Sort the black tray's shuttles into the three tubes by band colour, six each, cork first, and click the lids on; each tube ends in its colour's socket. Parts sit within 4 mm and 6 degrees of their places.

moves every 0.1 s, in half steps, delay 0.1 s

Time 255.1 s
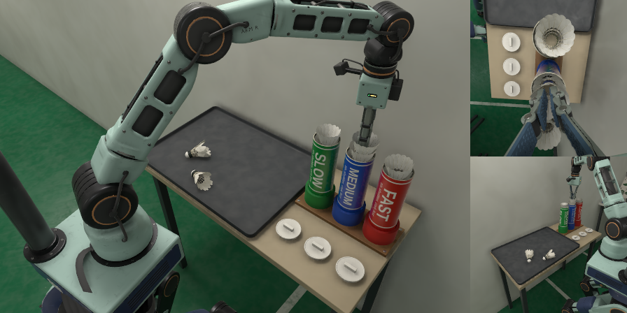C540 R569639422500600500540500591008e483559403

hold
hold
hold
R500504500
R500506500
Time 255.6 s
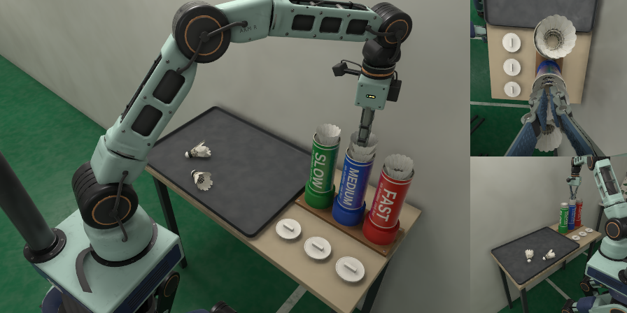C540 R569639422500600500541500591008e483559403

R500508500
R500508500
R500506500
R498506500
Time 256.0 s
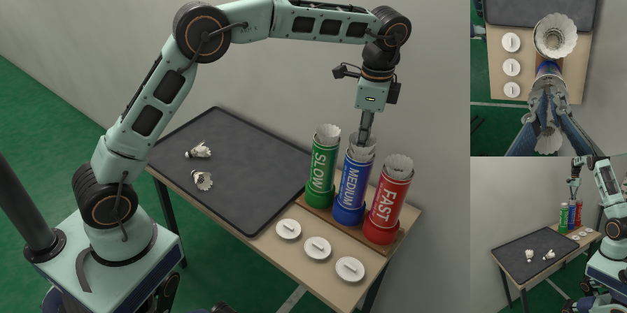C540 R569641422500600500541500591008e484560404

R500506500
R500506500
R500508500
R500508500
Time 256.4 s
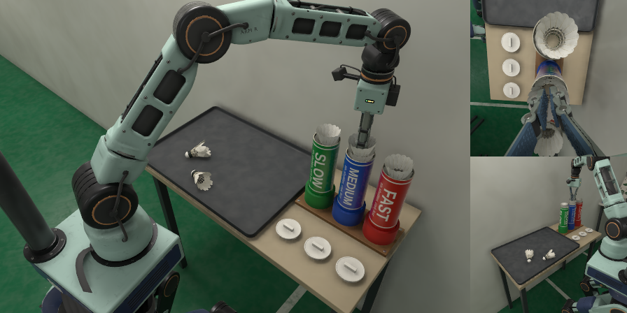C540 R569642422500600500541500591008e484560404

R500506502
R500506500
R500506500
R500506500
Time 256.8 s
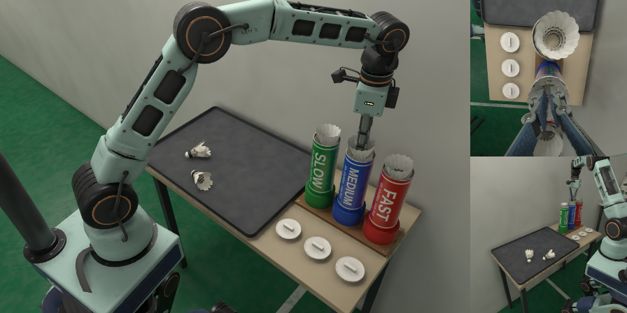C540 R569644422500600500541500591008e484560404

R500506500
R500508500
R500508500
R500506500
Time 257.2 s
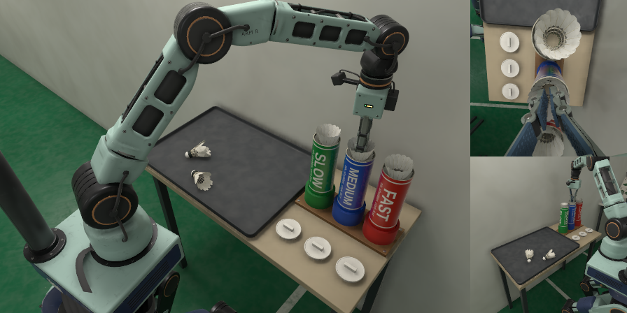C540 R569645422500600500541500591008e484560404

R500506500
R500506500
R500508500
R500508500
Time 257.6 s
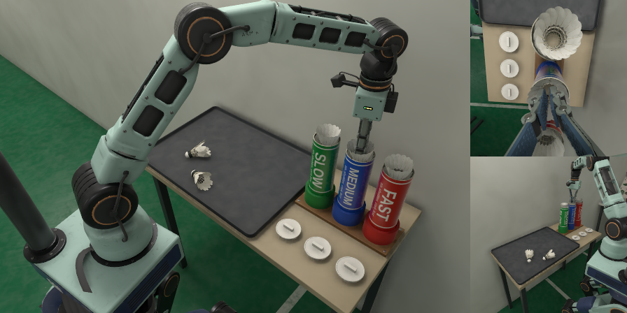C540 R569646422500600500541500591007e484560404

R500508500
R500508500
R500506500
R500508500
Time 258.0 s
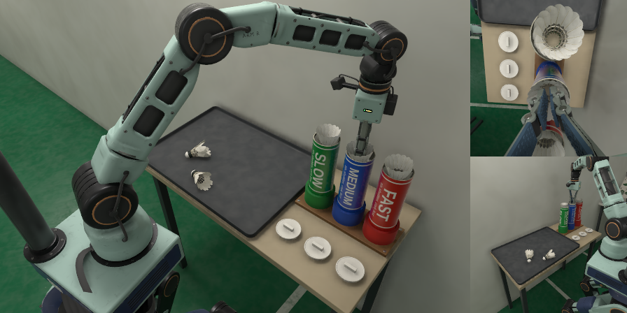C540 R569648422500600500541500591007e485561404

R500508500
R500506500
R500506500
R500506500
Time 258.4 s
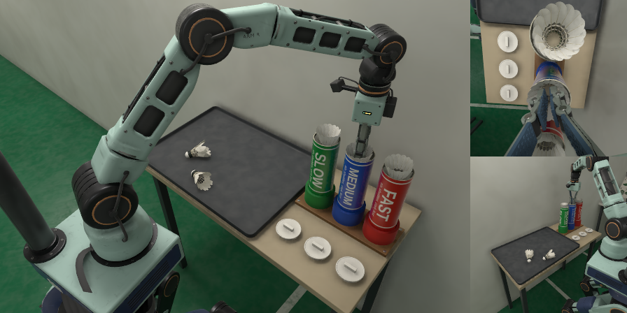C540 R569649422500600500541500591007e485561404

R500506500
R500506500
R500508500
R500508500
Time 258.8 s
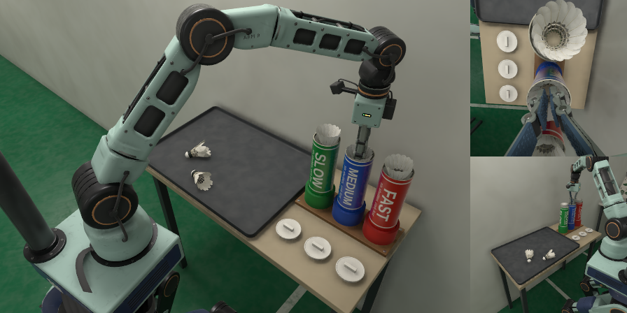C540 R569651422500600500541500591007e485561405

R500506500
R500506498
R500508500
R500508500
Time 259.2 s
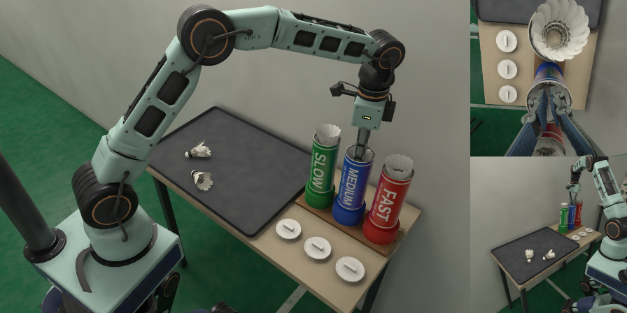C540 R569652422500600500541500591007e485561405

R498508500
R500508500
hold
hold
